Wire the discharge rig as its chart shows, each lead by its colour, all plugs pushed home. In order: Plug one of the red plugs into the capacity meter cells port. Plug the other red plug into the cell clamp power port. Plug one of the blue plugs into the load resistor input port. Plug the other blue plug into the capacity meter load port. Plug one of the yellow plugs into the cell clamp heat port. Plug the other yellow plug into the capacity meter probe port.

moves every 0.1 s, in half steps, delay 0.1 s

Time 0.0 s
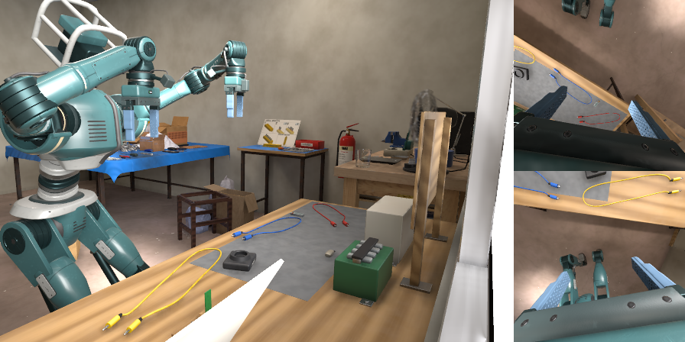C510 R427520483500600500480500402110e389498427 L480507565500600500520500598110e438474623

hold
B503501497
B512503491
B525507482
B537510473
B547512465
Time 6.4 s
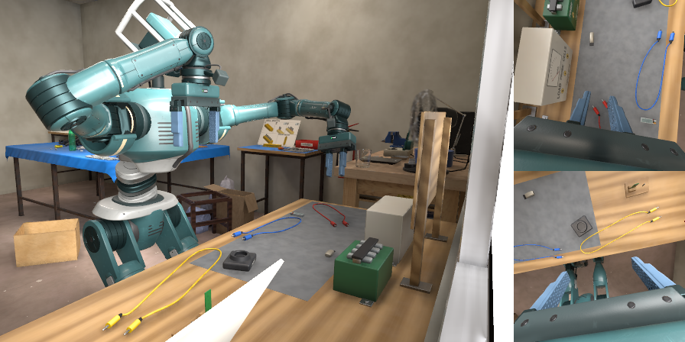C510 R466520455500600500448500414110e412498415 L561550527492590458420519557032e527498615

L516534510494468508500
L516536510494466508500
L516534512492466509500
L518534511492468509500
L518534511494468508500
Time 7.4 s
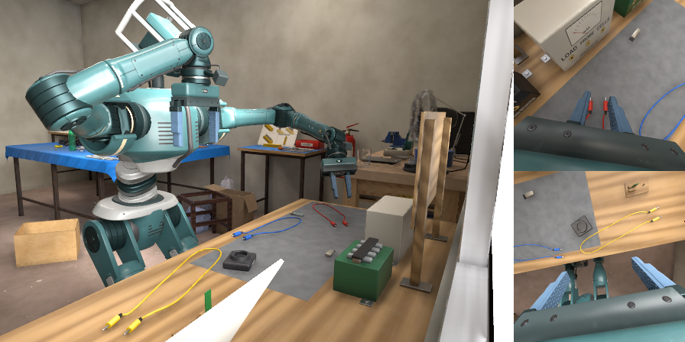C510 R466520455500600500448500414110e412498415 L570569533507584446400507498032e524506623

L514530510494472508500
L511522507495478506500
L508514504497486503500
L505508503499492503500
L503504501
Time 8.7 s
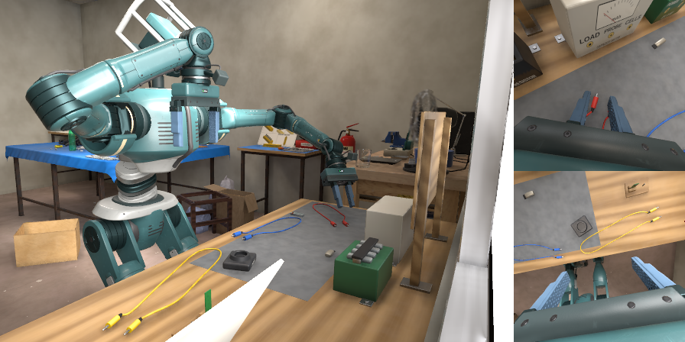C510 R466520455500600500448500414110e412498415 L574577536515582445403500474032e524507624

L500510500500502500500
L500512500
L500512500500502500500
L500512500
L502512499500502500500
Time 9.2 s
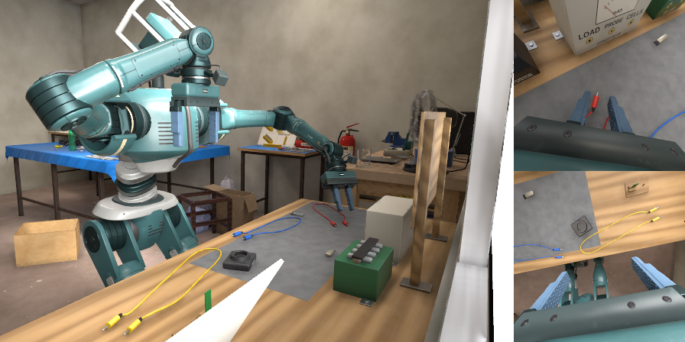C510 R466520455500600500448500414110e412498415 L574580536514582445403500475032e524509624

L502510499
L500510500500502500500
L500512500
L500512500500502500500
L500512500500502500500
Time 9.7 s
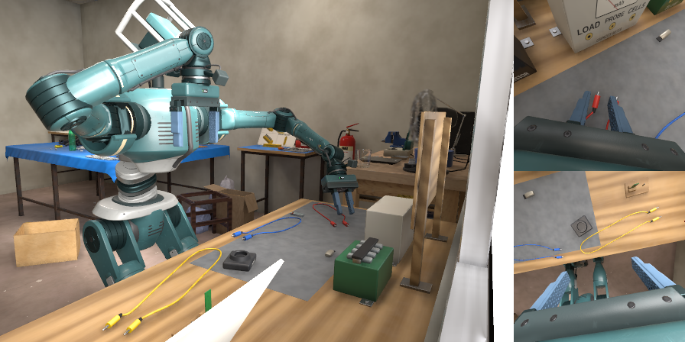C510 R466520455500600500448500414110e412498415 L574583536513582444403500477032e525510623

L500512500500502500500
L500512500500502500500
L500510500500502500500
L500510500500502500500
L500512500500502500500
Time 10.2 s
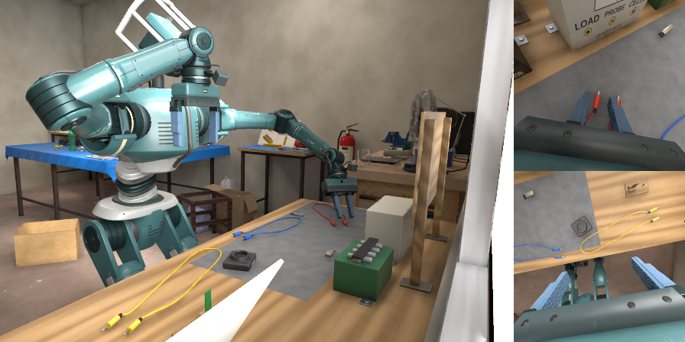C510 R466520455500600500448500414110e412498415 L574586536512582444402500479032e525512622

L501512502500502500500
L501510502
L500508500500502500500
L500506500
L502506499
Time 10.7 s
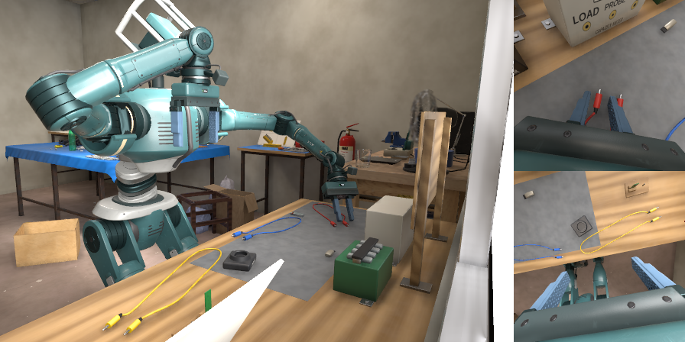C510 R466520455500600500448500414110e412498415 L574589536511582444402500481032e525513621

L500506500
L500504500
L501502502
L501502502
L500504500
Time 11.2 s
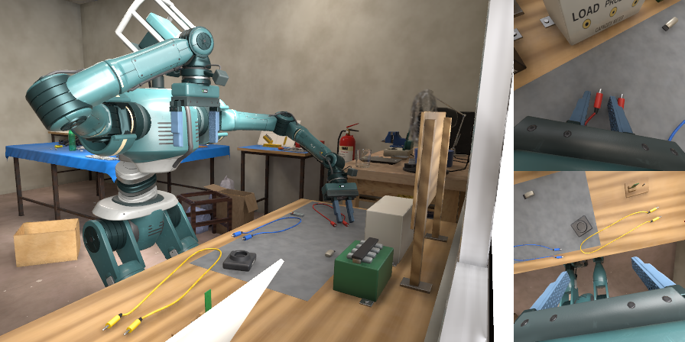C510 R466520455500600500448500414110e412498415 L574590536511582444402500481032e526514621

hold
hold
L500502500
L500504500
hold
L499502498
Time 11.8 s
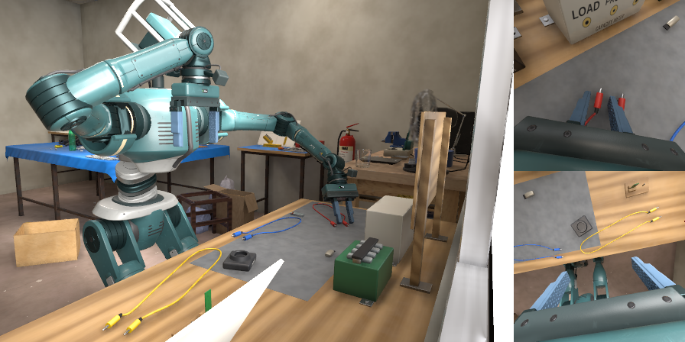C510 R466520455500600500448500414110e412498415 L574591536511582444402500481032e526514621

L500502500
hold
L500502500
hold
hold
hold
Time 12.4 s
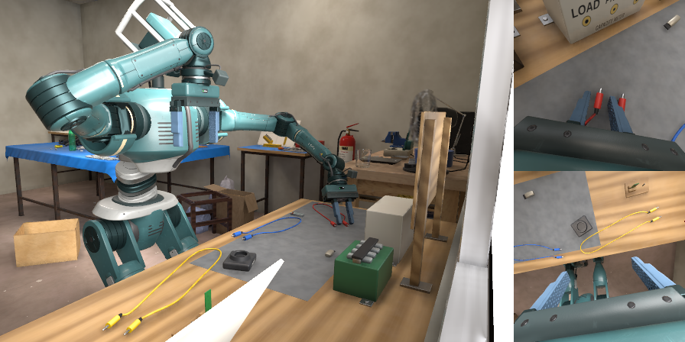C510 R466520455500600500448500414110e412498415 L574591536511582444402500481032e526514621

L500500500500500500468
hold
hold
hold
hold
hold
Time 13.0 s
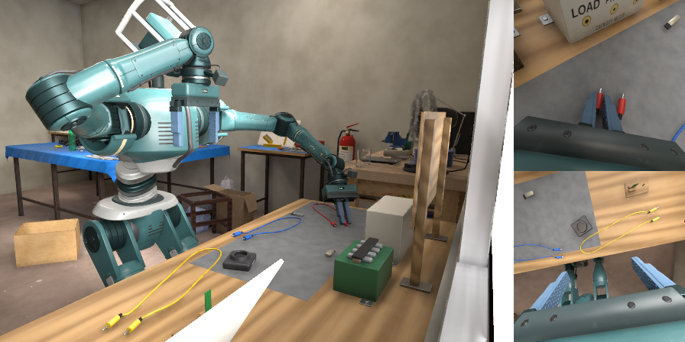C510 R466520455500600500448500414110e412498415 L574591536511582444402500481011e526514621

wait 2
L500494500
L501488497
L506480492500498500500
L508474485500494500500
L514472472500488500500
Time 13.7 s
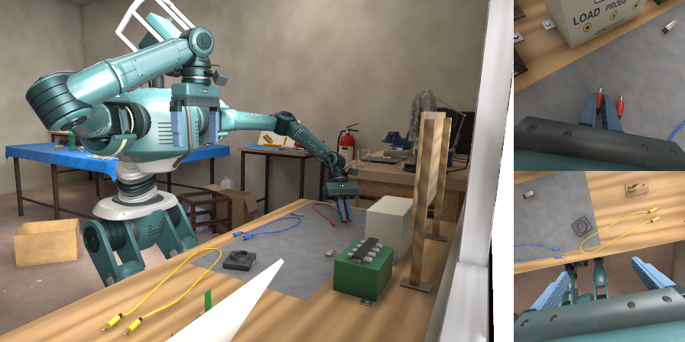C510 R466520455500600500448500414110e412498415 L575588535511582444402500480011e526514620

L520476462500484500500
L523482453499480498500
L519488448499476498500e517474448
L508492447500474500500
L499496450500472500500
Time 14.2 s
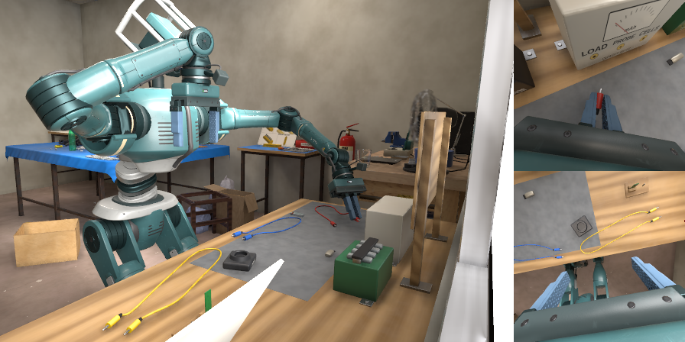C510 R466520455500600500448500414110e412498415 L579583523522582447407500463011e529509612

L489502451500472500500e510478451
L484500448500472500500e508490453
L484500448500472500500e507502456
L486500448500472500500e506510454
L484502448500472500500
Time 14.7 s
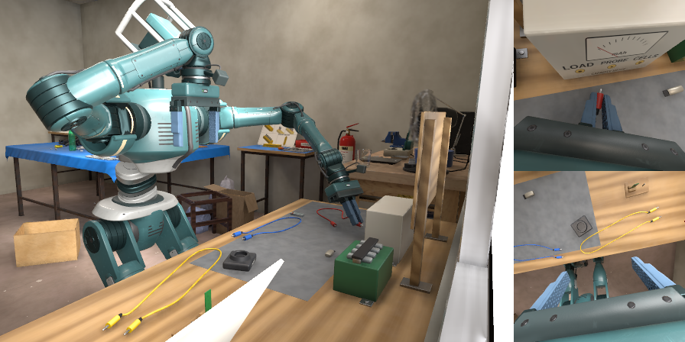C510 R466520455500600500448500414110e412498415 L576583510534582454420500440011e532504599

L482500451498474501500
L477500455498476501500
L474502456500476500500
L471502455500478500500
L470502457500478500500
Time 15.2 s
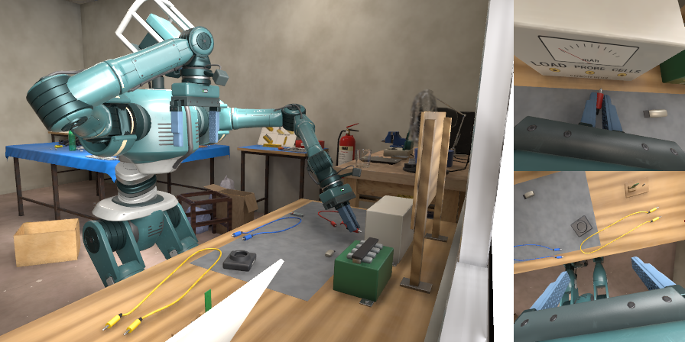C510 R466520455500600500448500414110e412498415 L570584497544582463436500424011e533506585

L474504464500482500500
L478504469500486500500
L485502480500490500500
L490500488500494500500
hold
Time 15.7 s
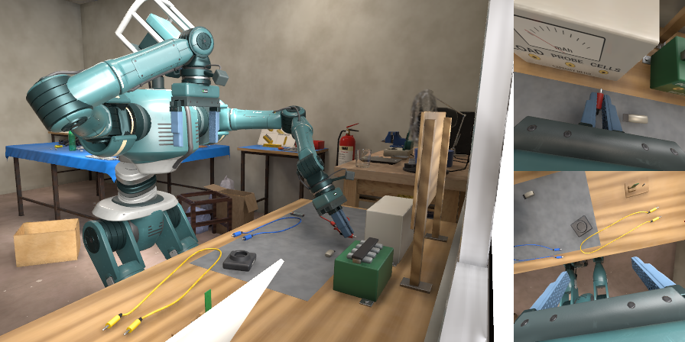C510 R466520455500600500448500414110e412499415 L565584489549582469447500415011e532508574

hold
hold
L502500499
L505500496
L509500495
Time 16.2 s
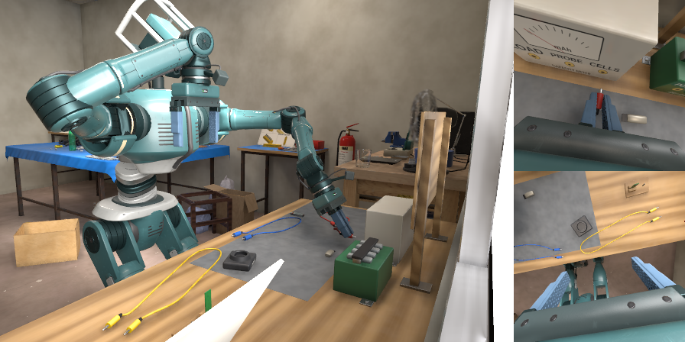C510 R466520455500600500448500414110e412499415 L565584488549582470447500415011e531508573

L512500492
L518500490e497498484
L522500489
L522498491
L517500493
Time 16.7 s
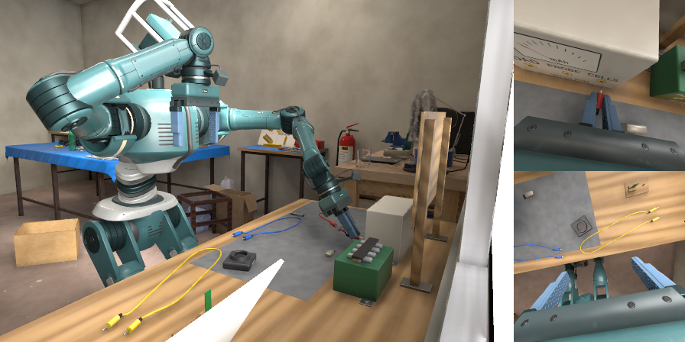C510 R466520455500600500448500414110e412499415 L569584486549582470447500415011e531509571

L511500496
L506502498
hold
L500500500
hold
hold
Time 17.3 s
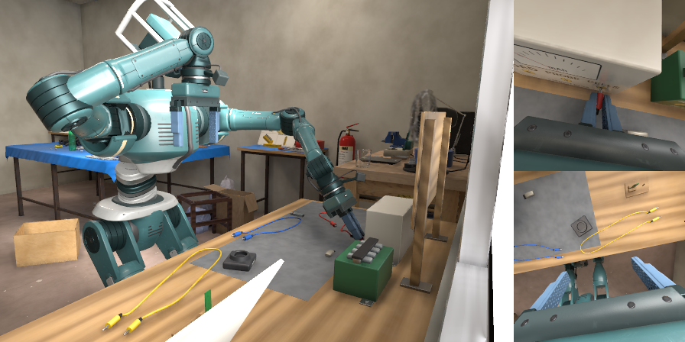C510 R466520455500600500448500414110e412499415 L571584485549582470447500415011e531510569

hold
L502500499
L506500498
L505500496
L503500497
L505500496
hold
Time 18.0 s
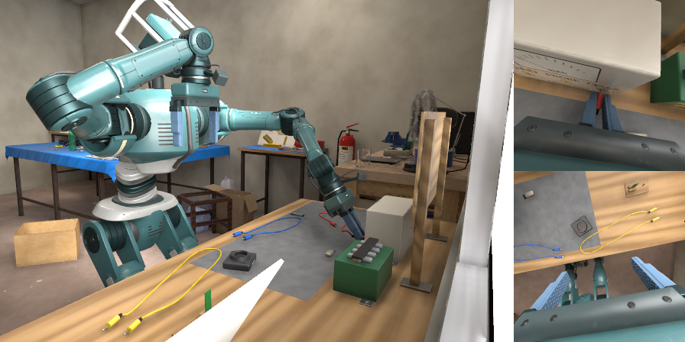C510 R466520455500600500448500414110e412499415 L572584485549582470447500415011e530510569

hold
L503502497
L505502496
hold
hold
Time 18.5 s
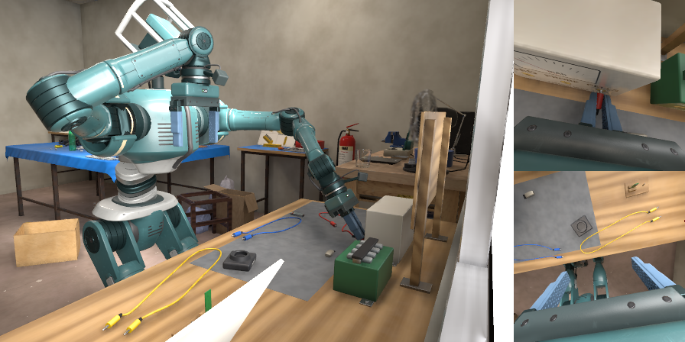C510 R466520455500600500448500414110e412499415 L572584484548582470447500415011e530510568

hold
L506502498
L508500498
hold
L507500496
L509500495
hold
